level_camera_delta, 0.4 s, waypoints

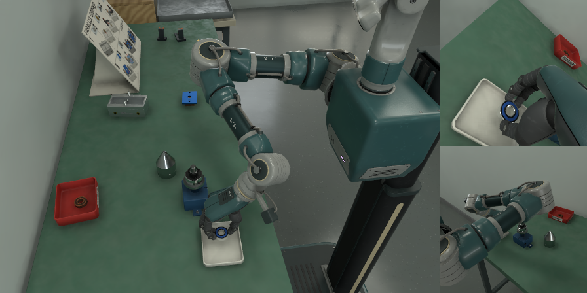R -2 760 492, 0 100 0, -99 0 -13, 27, tips 15 25 124, 24 67 126, 6 66 125, -10 42 57, -21 41 52. Base. Camera 821, 0 69 72, 100 1 0

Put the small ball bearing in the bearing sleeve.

R488386524500500500485t502527491i497485496m500487495r500500500l500500500 B500500500
